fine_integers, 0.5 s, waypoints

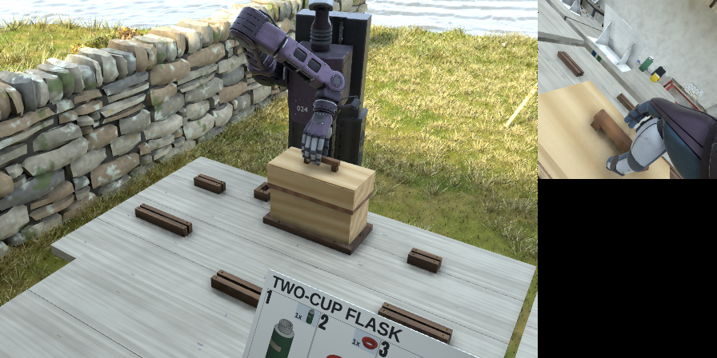R 380 99 231, 7 3 -100, 99 -8 7, 54, tips 14 5 105, 18 74 106, 6 70 105, -11 70 103, -24 69 93. Base. Camera 1652 400 893, -82 -29 -49, -34 94 1
38019,9936,23053,22836,21175,1178,5440,1353,508,10461,1760,7374,10563,564,7042,10543,-1093,6963,10301,-2442,6923,9256,0,0,0

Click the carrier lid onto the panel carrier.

37969,9695,26597,22836,21170,1156,8060,1332,-1128,10309,1768,8948,10456,364,8942,10543,-1047,9054,10261,-2347,8754,8606,9,-10,3
